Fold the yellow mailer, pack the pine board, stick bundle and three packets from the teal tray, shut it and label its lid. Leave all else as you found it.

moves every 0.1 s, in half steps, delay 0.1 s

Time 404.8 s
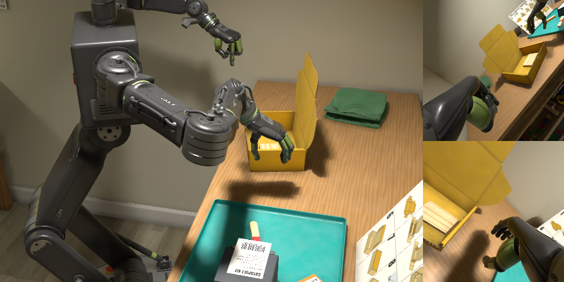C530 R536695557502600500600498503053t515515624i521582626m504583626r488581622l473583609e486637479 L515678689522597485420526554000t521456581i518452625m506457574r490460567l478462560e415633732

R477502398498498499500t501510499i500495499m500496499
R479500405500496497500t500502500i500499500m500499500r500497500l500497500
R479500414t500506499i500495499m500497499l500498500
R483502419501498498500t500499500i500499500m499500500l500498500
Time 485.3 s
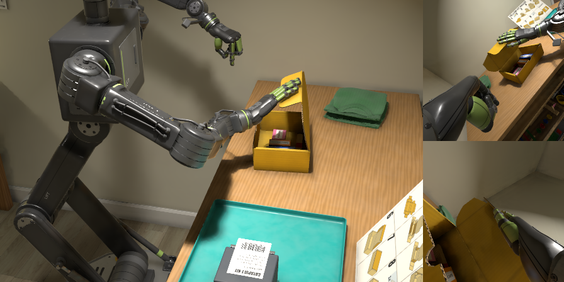C530 R555689610587547515536419546030t555604574i528644597m504653602r482645597l460623585e487661520 L515678689521597485420526554000t521456581i518452625m506457574r490460567l478462560e420616736

Ri499497503
Ri499498502
hold
hold
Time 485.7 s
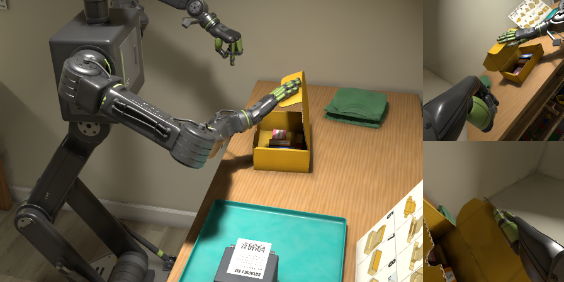C530 R555689610587547515536419546030t555604574i527644597m504653602r482645597l460623585e487661520 L515678689521597485420526554000t521456581i518452625m506457574r490460567l478462560e420616736

R498498499500500500500 Li499499500
Lt507493504i498482504m499500508r500500501
Lt521478508i497446500m498486535r499499518l500501507
Lt530464505i504422486m497441550r496470549l495489532
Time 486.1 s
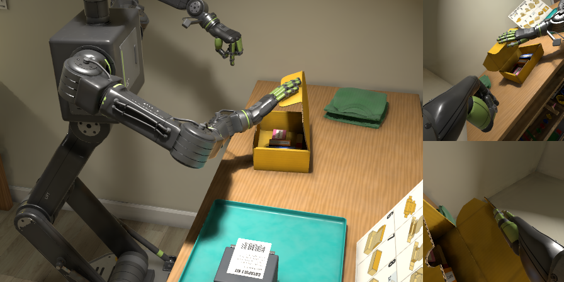C530 R555689610587547515536419546030t555604574i526644597m504653602r482645597l460623585e487661520 L515678689521597485420526554000t529449586i515433629m506456587r490461571l478462561e420616736

Lt528457496i508425471m498398523r493418544l486450543
Lt517460484i510454473m500410496r493399511l480424522
Lt506474483i507480483r496425482l486432497
Lt497487489m501487490r499469480l494464485
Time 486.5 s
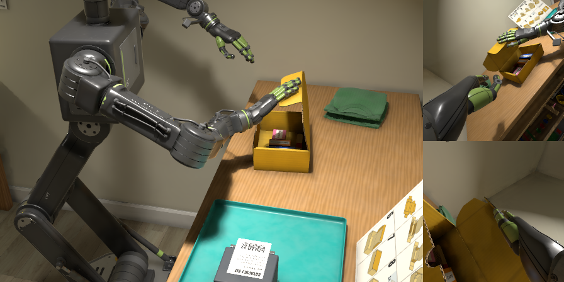C530 R555689610587547515536419546030t555604574i526644597m504653602r482645597l460623585e487661520 L515678689521597485420526554028t561404579i524363605m504358613r483372612l461403602e420616736

Lt495496498m500492492r500491492l501487490
R498496496i500497503 Li501494493m500494494r500497497l501493493
R494484498500500506500 L501496496496498502500t498500502i501494493l501495495
R491470498502500513500 L507494492493498505500t499500501
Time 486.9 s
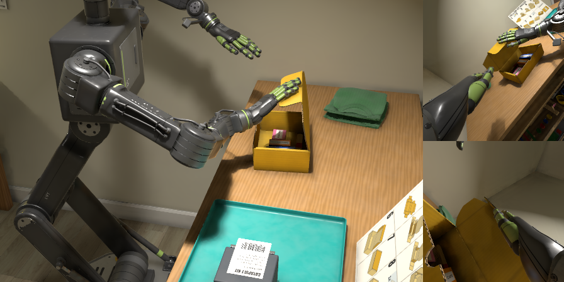C530 R555689610587548515537419546029t555604574i527643597m504653602r482645597l460623585e487660519 L516678689521597485420526554027t556396574i526361603m504347603r482356598l460379587e420616736

R488462495503500515500i500498503 L508494491492498506500r500501500
R488460492501500514500i500500501 L508494491490496505500r500501500
R485458490502500513500i500500501e504460483 L508494491490496505500r500497496
R483454486502500513500e503456481 L508494491491496508500
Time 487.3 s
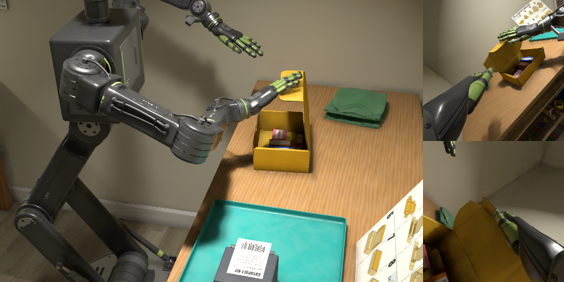C530 R553681609581556515545423545029t555604574i527642599m504653602r482645597l460623585e487653516 L518677687518596479418526550028t556396575i526360601m504347602r483361604l460377585e423618737

R482454482502500513500i500500499e498458477 L508494491489496506500
R481456479502500513500i500501498 L508494491489496506500
R481470479507500514500i500502497 L509496489488496508500
R480484480512500513500 L512496489488496508500
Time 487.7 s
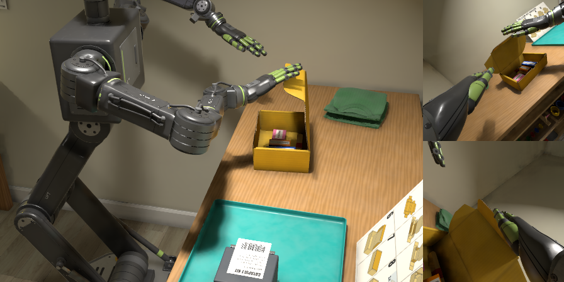C530 R549672605575564517553427543029t555604574i527642598m504653602r482645597l460623585e486645510 L520677685513595471415525546028t556396575i526360601m504347602r483359602l460377585e426620738

R477492480518500513500 L512494489488496508500
R474494481519500514500 L512494489485494508500
R473496479521502515500 L513494488484494510500
R470494480524502515500e480506475 L515492486482494511500
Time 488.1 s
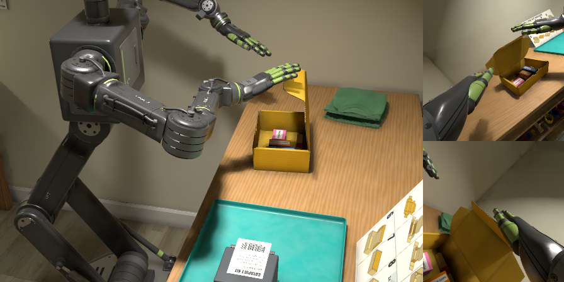C530 R543671601567569527562428531030t555604574i527643597m504653602r482645597l460623585e482647504 L523676683506591460411523539028t556396575i526360601m504347602r483359602l460377585e430622738

R466496478525502517500e477506472 L515492486482494511500
R464496477527502518500 L515494486482494511500
R464498477527502518500 L519494484482494511500
R464500477526502519500 L519494484481494513500
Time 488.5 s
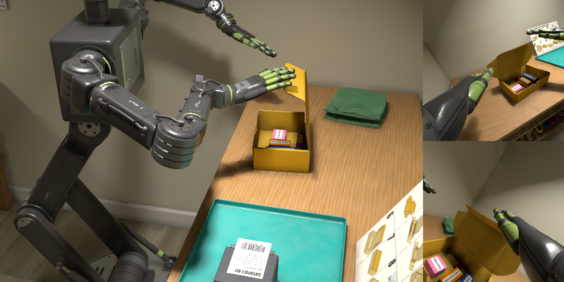C530 R535671597558571540572432516030t555604574i527643597m504653602r482645597l460623585e475649497 L527675679500585448407520532028t556396575i526360601m504347602r483359602l460377585e435625739

R466498478528502519500 L517492483478492513500
R467498480530502520500 L517492483478492513500
R471498478530502520500 L519492484478492513500
R479498479530502520500e465502473 L519494484478492513500
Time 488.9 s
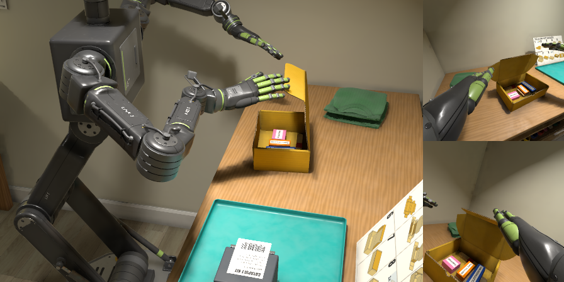C530 R529671593549569553581441502030t555604574i527643597m504653602r482645597l460623585e467652491 L531673676496576436404515524028t556396575i526360601m504347602r483359602l460377585e441629739

R486498477531500522500e467498474 L517494483480492514500
R491498477530502520500e467500474 L518496482480492514500
R495500475530502520500 L518496482478492513500
R500494476530502520500 L519492484480492511500
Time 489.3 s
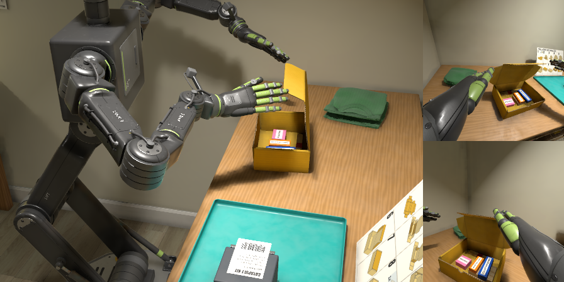C530 R526670589538561570590458487030t555604574i527643597m504653602r482645597l460623585e460652486 L536672671492562422401507516028t556396575i526360601m504347602r483359602l460377585e446632738

R502498476528502519500 L517496483481494513500
R504498477528502519500 L517494483481494513500
R505500478528502519500 L514494483480492511500
R507498480525502517500 L513494485481492513500
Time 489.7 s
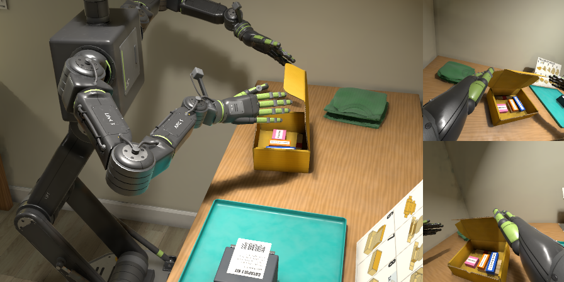C530 R527670585532551580594474479030t555604574i527643597m504653602r482645597l460623585e454653483 L540671668491551414401500511028t556396575i526360601m504347602r483359602l460377585e450634738

R507496480523502517500 L513494485482494511500
R509496481523502517500 L515494486484494510500
R510496482524502515500 L513494488484494510500
R512498484522500514500 L510494488484496510500
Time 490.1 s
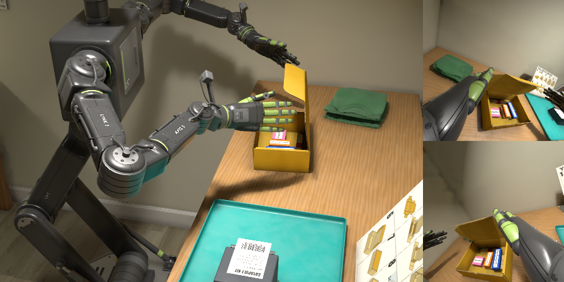C530 R529669581527539588596491475030t555604574i527643597m504653602r482645597l460623585e451653481 L543670665491538408401492506028t556396575i526360601m504347602r483359602l460377585e454637737

R512498484521500513500 L510496488487496510500
R510496485518502513500 L508496488488494508500
R510498488516502512500 L506496490488494508500
R510498488515502510500 L506496490489496506500
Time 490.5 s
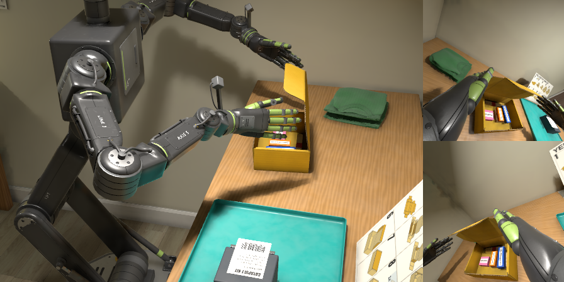C530 R532669578524527593596506473030t555604574i527643597m504653602r482645597l460623585e449653481 L546669662493526404401485504028t556396575i526360601m504347602r483359602l460377585e456638736

R510498488515502510500 L508498488489496506500
R510496488513502509500 L506498490489496506500
R511498491513500509500 L505496491490498505500
R512496489513500509500 L504496493492498506500
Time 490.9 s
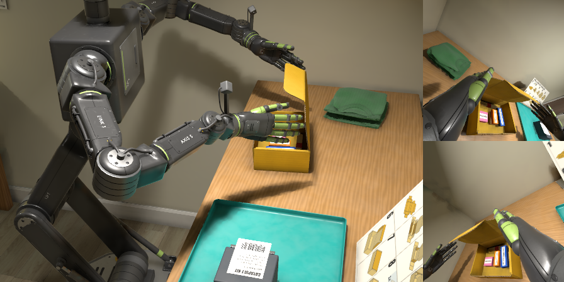C530 R535668576523519595595515474030t555604574i527643597m504653602r482645597l460623585e449653481 L548668660494518402402481503028t556396575i526360601m504347602r483359602l460377585e458641735

R511496491512500508500 L505496491492496506500
R509498492510502506500 L505496494493496505500
R504498495 L501496496496498502500
R500498497502500501500
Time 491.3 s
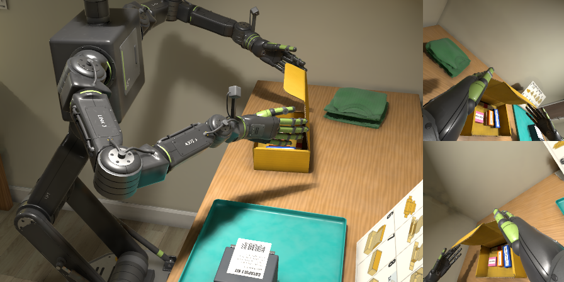C530 R537668574523512597594522475030t555604574i527643597m504653602r482645597l460623585e450653481 L549668659495513401403477502028t556396575i526360601m504347602r483359602l460377585e458643735

hold
R498498499 L498498499
R500498500 L500498497
R507500504 L505500491
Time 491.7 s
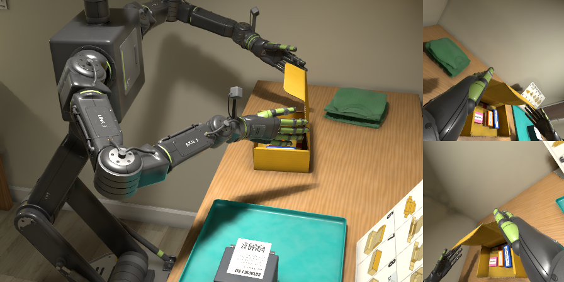C530 R538668574523512597594523475030t555604574i527643597m504653602r482645597l460623585e450653481 L549668659495512401403477502028t556396575i526360601m504347602r483359602l460377585e459643735

R516502509 L512502486e515522492
R524504512 L520504480e522530487
R531506513 L525506474e527532484
R531506513 L527504475e528530482
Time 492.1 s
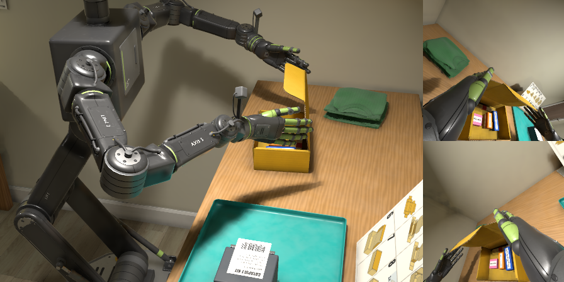C530 R543669577523512597594523475030t555604574i527643597m504653602r482645597l460623585e455654484 L554669655495512401403477502028t556396575i526360601m504347602r483359602l460377585e463648732

R528506514 L522506477e526528483
R524502512 L518504482e522522484
R516500509 L510502485e515518489
R499500504 L497500492e503510497
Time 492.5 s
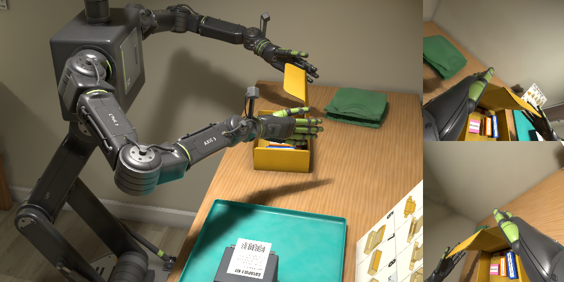C530 R549670580523512597594523475030t555604574i527643597m504653602r482645597l460623585e461655487 L558671651495512401403477502028t556396575i526360601m504347602r483359602l460377585e467653729

R483500504 L483500496e492504503
R478498504 L479498497e488502505
R480502504 L480498496r499497495e489502504
R482502503 L480500496r499496495e489502504
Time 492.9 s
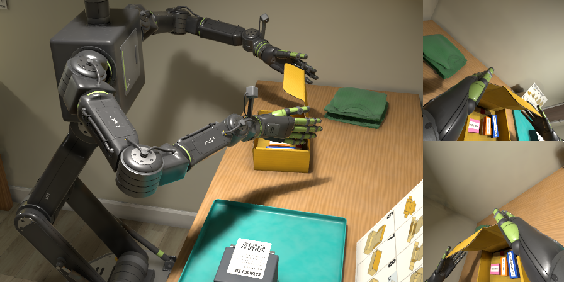C530 R546671581523512597594523475030t555604574i527643597m504653602r482645597l460623585e459657487 L555671650496512401403477501028t556396575i526360601m504347602r483358601l460377585e465654730

R482504503 L481502497r499496494e489502504
R482504506 L481504497r499497495e489504504
R482504506e496504499 L480504496r499498495e490506502
R481506507 L478506495e490506502
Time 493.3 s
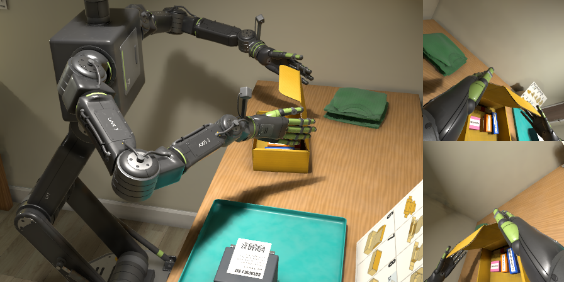C530 R543672582523512596594523474030t555604574i527643597m504653602r483646596l460623585e457659486 L552672650496513401403477501028t556396575i526360601m504347602r483356599l460377585e462654731

R482508508r499499502 L481506494e490506502
R483508507r499498502 L483506496r499498496e490506502
R483504507r498498503 L483504496r500500499e490504502
R484502510 L481502494i500497496r500501501
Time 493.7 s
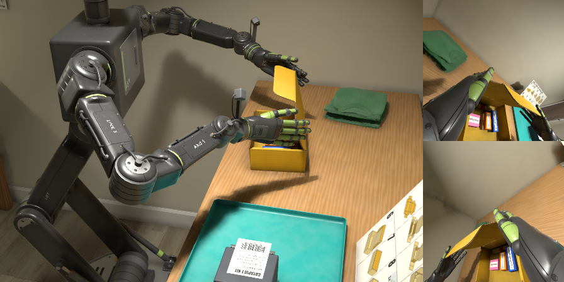C530 R539674584523512596594522474030t555604574i527643597m504653602r483646596l460623585e455661486 L548674649496513401403478501028t556396575i527359600m504347602r482353592l460377585e459655732

R487500510 L482502493i500497495r500502503
R491500508r498498502 Li500497495r500502504
Rr499497503 Li500497494
Rr499496504 Li500499498r500503505
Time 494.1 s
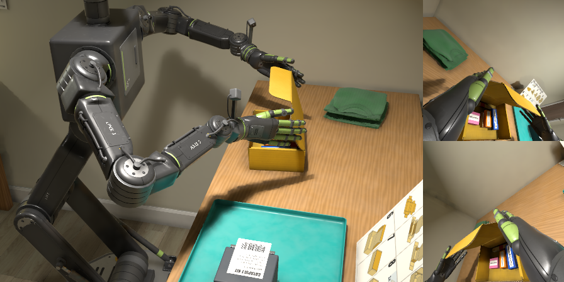C530 R538674585524513596594522474030t555604574i527643597m504653602r482647596l460623585e455663487 L546674649496513401403478501029t556396575i526358600m504346602r482352593l460377585e458654733

Li500499498r500503504
R496498505 L495498496r500503505
R493498508 L492498493r500504505
R489500509 L489500491r500505506
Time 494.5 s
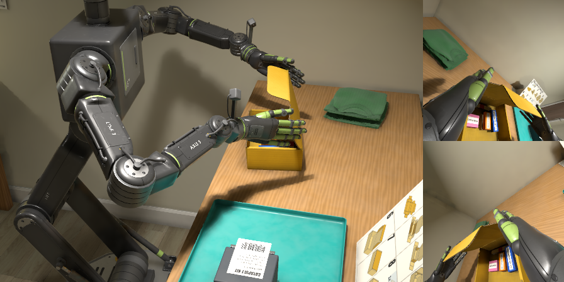C530 R537674585524513596594522473030t555604574i527643597m504653602r482644599l460623585e455663487 L546674649497513401403478500030t556396575i527356596m504347602r482352594l460378586e458654733

R488500511r499499499 L486500488r500504505e497512497
R487500512r499499499 L488498487l500499499e498514496
R488500514r499500498 L489498485
R488500514r498500498 L487498484r500505506
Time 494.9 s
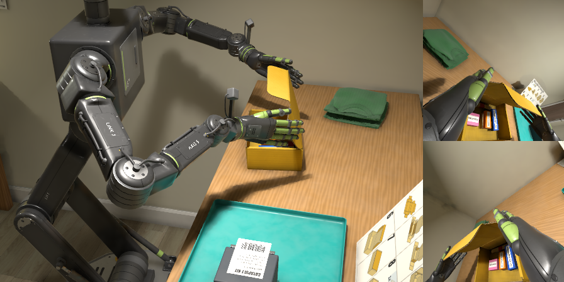C530 R536675586525513596594522473030t555604574i527643597m504653602r482645597l460623585e454664487 L545675648497514401403477499030t556396575i527356596m504347602r482352593l460377585e456654733

R488500514r499500498 L486498483
R491500513r498501497 L486498483r500505507
R491500513r498501497 L489498485r500505507
R493500515r498502495 L490498487r501507508l501498498
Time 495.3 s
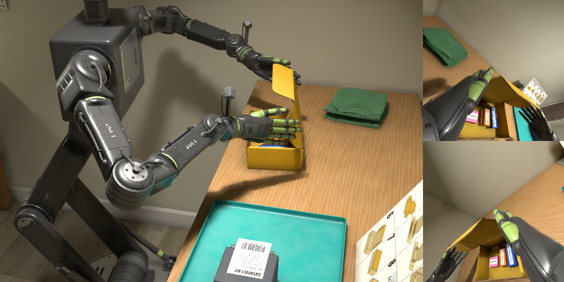C530 R534675588525513596594522473030t555604574i527643597m504653602r483647595l460623585e454666488 L542675646497513401403477500030t556396575i527356596m504347602r481352594l460379587e456654733

R494498513r498502495 L490498487r501506507
R494498513r498502495 L489498488
R492498512r498501495 L489496488r501506506
R490498512r498502495 L489494488r501506506l501496495
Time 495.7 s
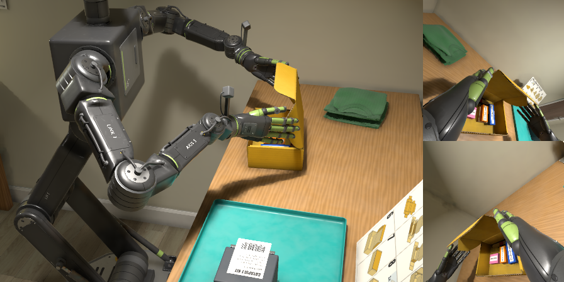C530 R533675590524513596594522473030t555604574i527643597m504654601r482650590l460623585e455667489 L541675645496513401403477501030t556396575i527356596m504347602r482354596l460379587e456654734

R492498512r498501496 L490494487r501507507l501496494
R494496510r499500498 L492494488r501507507l501497496
Rm500498502r501497505 Ll501497496
Rm500498503r502496507 L495496493r500507508
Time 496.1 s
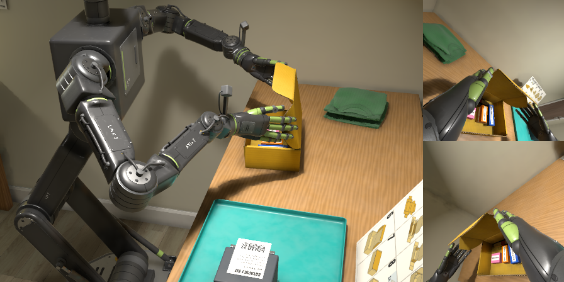C530 R532675592524513596594523474030t555604574i527643597m504655600r480650588l460623585e455668490 L540675644497513401403477500030t556396575i527356596m504347602r483354595l460378585e456653734

Rm500498503r502497507 Ll502498497
Rm500498503r501497505 Ll502498498
Rm500499501r501498503 Lr500508509l502498498
Rr501496505 Lr500509510
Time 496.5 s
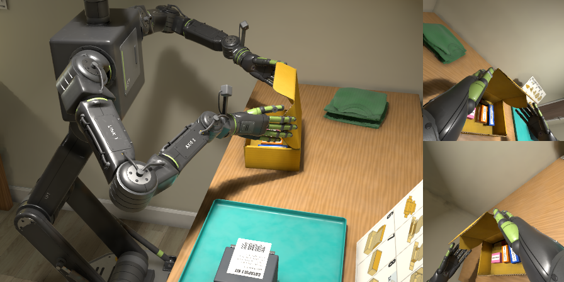C530 R532675592524513596594523474029t555604574i527643597m504653602r482648594l460623585e455668490 L540675643497513401403477500030t556396575i527356596m504347602r483354595l460378586e456653734

Rr501496505
Rm501499501r501496505l501500500
Rm501500500r501496505
Rr501496505
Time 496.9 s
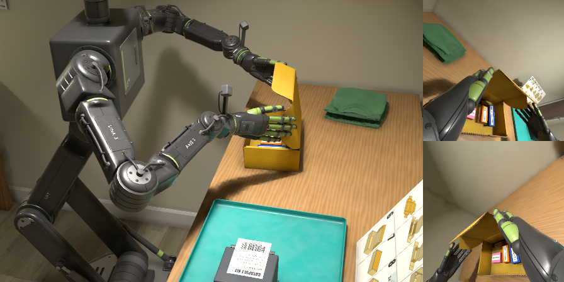C530 R532675592524513596594523474029t555604574i527643597m505653603r482646596l459622585e455668490 L540675643496513401403477500030t556396575i527356596m504347602r483355597l460379587e456653734

Rm500501499
Ll502496496
hold
Rl501501499 Lr499508509
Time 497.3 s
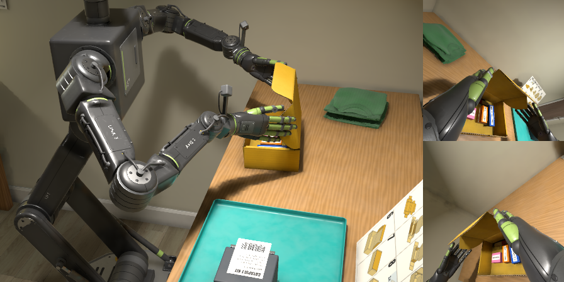C530 R532675592524513596594523474030t555604574i527643597m505654602r483644598l460622586e455668490 L540675643496513401403477500030t556396575i527356596m504347602r483355597l460379587e456653734

R496494505502498501500r500498502 L495496493500504503500l501495494
R496492507499498504500 L495492493502504504500r498508508l501494494
R495490509498500506500l501501499 L498490493503504505500r498510509l501494493
R493490508499500507500 L497490492505504507500r500509508l500498498
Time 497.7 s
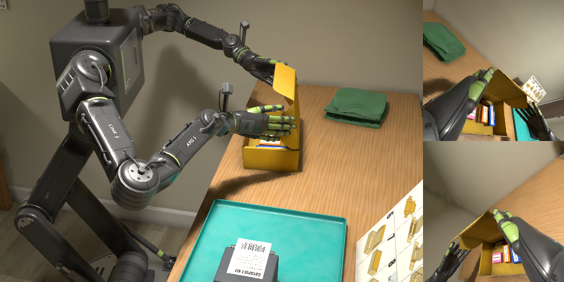C530 R532674593524514596593526473030t555604574i527643597m505654602r483645597l460623585e457666490 L540674643495514401403474501030t556396575i527356596m504347602r481359602l461374581e457651734

R495490509499498507500 L495490493505504507500r501505505l499502503
R495490509499498507500 L492490493502504507500r502504503l499504504
R494490510499500507500r499497503 L494492492502502507500r502503503
R494490510500500506500 L494492492502502507500r503502502
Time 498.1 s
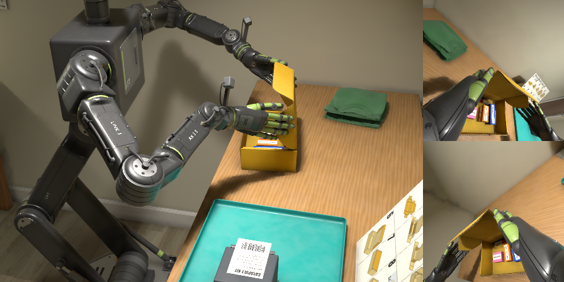C530 R531673594524517595590532471030t555604574i527643597m505654602r483646596l460623585e460664490 L539673643493517402405469501030t556396575i527356596m504347602r481360602l460377585e458648734

R495490512500498506500r499496504 L494490489502504507500r502501501
R494490513499498507500r499496505l502500500 L494492489503504505500r502500501l500500501
R495490512498496506500r499496505 L494492489503504505500r502500500l500499499
R495492512499494504500l503500501 L494492489502506507500r501500500l500500501
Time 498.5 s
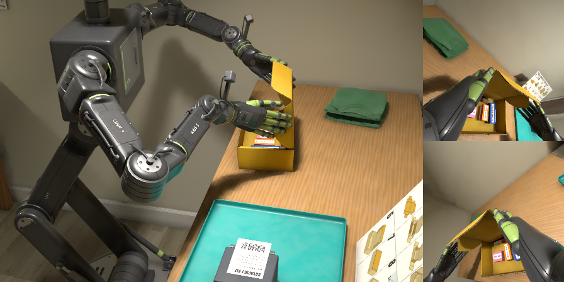C530 R531672596523520595588536471030t555604574i527643597m505654602r483647596l459623585e462662491 L538672642491520403407464501030t556396575i527356596m504347602r483356599l460376583e458646734

R498492511500494506500r499495506 L495492488502506507500r501503503l500501502
R497490513500492506500 L495492485503508505500r501502502l500502503
R497490513500492506500m499500500 L492492482503508505500
R495490515500492506500m499498502l503501499e516476503 L492494482500508506500i500501501r501503503l501503504
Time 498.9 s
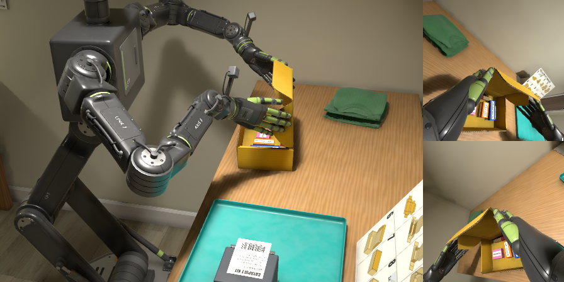C530 R531671598520523595587541472032t555604574i527645594m505656599r482647595l460622586e465659492 L538671641487523404408460502032t556396575i526355594m504345600r482354596l460377585e460646734

R494492513l503501499 L490496484i500502503l501503503
Ri500497503r499494506l502502497 L493496486499506502500i501502503m500503503r501504504l501503503
Ri501497504m501496504r500495504l499500499 Li501503504m501503504l500499498
Rm501496505r500496504l498499500 Li501503503m501503504r501503504
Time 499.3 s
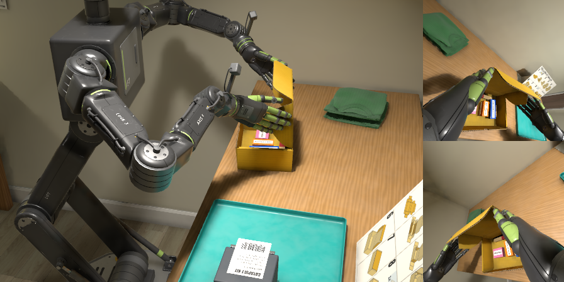C530 R530671598519523595587541472032t555604574i526646594m503655599r481642601l462624584e466657492 L537671640487524404409459503031t556396575i527355595m504345600r482356598l460380589e461646734

Ri502497504m501496505r501497502l498499501 Li500503504m501503504r501502503l500496495
Ri502495506r501499501 Ll500497495
Rm501495506r501499501 Li500503504l500497495
Ri502495506m502495506r501499501 Ll500498495
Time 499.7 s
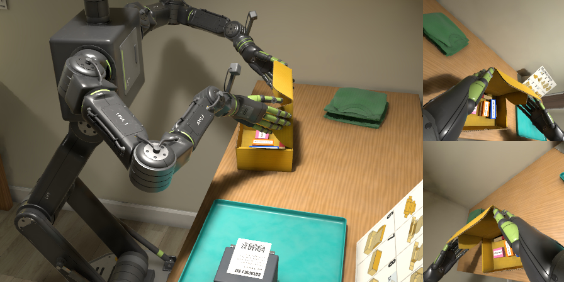C530 R530671598520523595587541472031t555604574i526645595m504655600r482641601l460623585e466657492 L537671640487524404409459502031t556396575i527355596m504345601r482355598l461378587e461646734

Ri502494506m502494506r501499501 Ll499498497
Ri502494507r501501500 Li501503503
Rm501494506r501503497 Lm501503503r501503503
Rr500504496 Ll500501501
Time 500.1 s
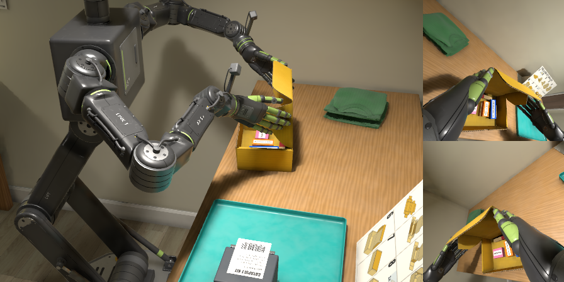C530 R531671598520523595587541472030t555604574i526644596m504654601r483642601l460623585e466657492 L537671640487524404409459502031t556396575i527356596m504346601r482355598l460377584e461646734

Ri502494506m501494507 L495496485496502502500i501503503m501504504
Ri503495506 L494496479494498500500i500504503
Ri503495506m502494506 L496496478494494500500
Ri503494506m502495506 L495496475494492500500l500500501
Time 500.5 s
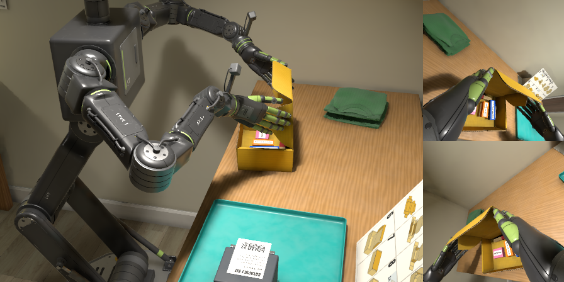C530 R531671598520523595586541472030t555604574i527644597m505653602r483644598l460623585e466657492 L538671639493523403409458497029t556396575i527358597m504347602r482355597l460377585e460645734

Ri502493507 L497496473493490499500i501502502
L498494472492486501500i501501502
Ri502495505 L501494469490484502500l501500500
Ri501495505m500496504 L500494466492484501500m501503504
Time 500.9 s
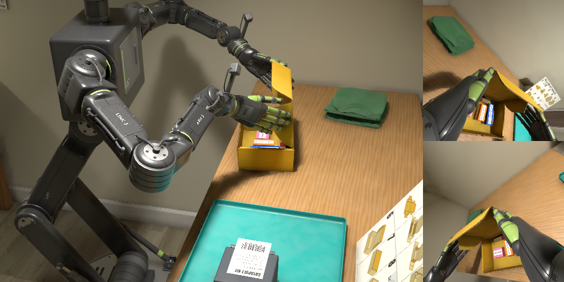C530 R530671598520523595587541472029t555604574i527643597m505653603r483644598l460623585e466657492 L540670636507520402411458485030t556396575i527357597m504346601r482355597l460377585e461645734

L499494467492484501500i500502503
Ri501495505m500497503 L499492470489484501500i500503503l500501500
Rm500496504 L499494473490486499500l500500499
L500494476492488501500
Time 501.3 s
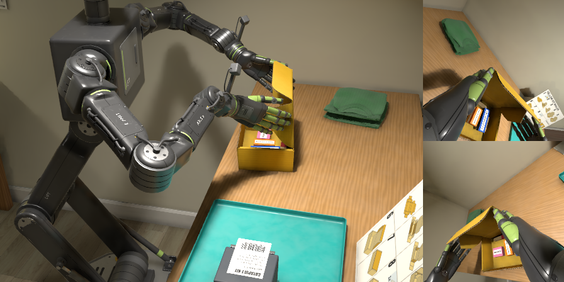C530 R531671598520523595586541472030t555604574i527644596m505653602r483644598l460623585e466657492 L541670632522516404414457473030t555396575i528357597m505346601r483355597l461379587e462652732

L500492479492492501500i499503503r501503504l500499498
L500492482493496499500i499503504m500504504l500499497e513518490
L497494485494498500500l500499497e511508494
Rm500496504 Li499502503l499498496e507506495
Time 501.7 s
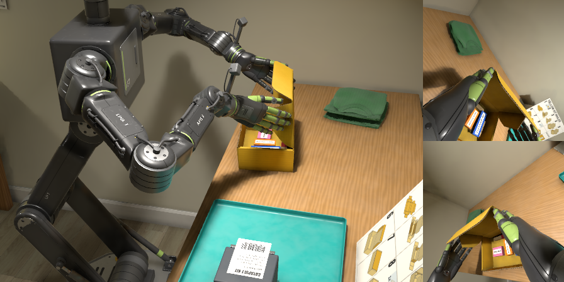C530 R530671598520523595586541472030t555604574i527644596m504653602r483644598l460623585e466657492 L542670631528515405416455468030t555396575i527357598m505346601r483355597l461379587e464655730

L495494488496506499500i499502502m500505505l499498496
Ri502495506 Ll499497495
Ll499497494
Li499502502m500505506r500503503l499497496
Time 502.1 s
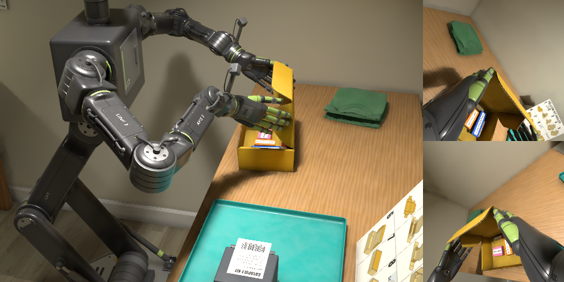C530 R530671598520523595587541472030t555604574i527644596m504653602r483644598l460623585e466657492 L542669631528515405416455468030t555396575i527357597m505346601r483355597l460377586e464655730

R492500509503492497500 L492498491495504496500i498501502l500498498
R489506509501492493500 L487504491495504493500
R487510510501492490500 L484506491494506492500m500506506l500499498
R484512510501492490500 L481508491495506490500i499501501r500504504
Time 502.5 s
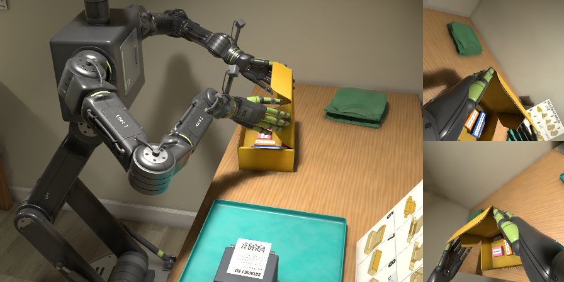C530 R529672598520523595588538472030t555604574i527644596m505653602r483644598l460623585e465659492 L541670631529513405414459469030t555396575i527356597m505346601r483354596l460376584e462657730

R482514511501494490500m500496505 L478512492495504490500i499502502m500506507l500501500e480526499
R480516511502494489500 L478512492494504489500i499501501r500504504l500501501e474534496
R480518511502492486500i500495505m499497504 L475514492493506486500i499501500m499506507e470536495
R478520513500492484500m499497503 L474514491493506486500e467540493
